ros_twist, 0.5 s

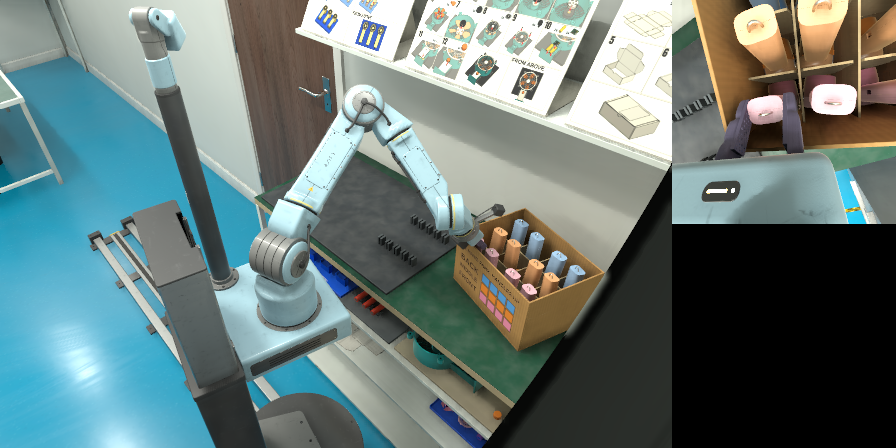R 576 -111 160, 60 -1 -80, -4 -100 -2, 35. Base. Camera -178 -881 1085, 32 71 -63, 89 -46 -7

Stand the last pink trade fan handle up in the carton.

twist: {linear: {x: 0.003, y: -0.006, z: -0.001}, angular: {x: 0.03, y: -0.01, z: 0.14}}
gripper: {position: 0.025}
cmd_vel: {linear: {x: 0.000, y: 0.000}, angular: {z: 0.000}}
